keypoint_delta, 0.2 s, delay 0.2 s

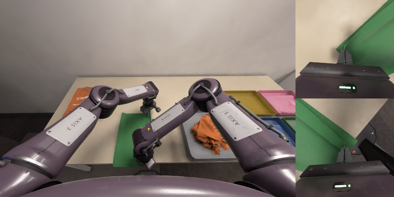R -14 700 114, 1 100 0, 67 0 -74, 2. L 4 701 428, 0 100 0, -74 0 -67, 2. Base. Head 0 50. Camera 725, 0 77 64, 100 0 0

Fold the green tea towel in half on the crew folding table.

R500500500503500496497500503 L503506501489499490511499510 B500500500
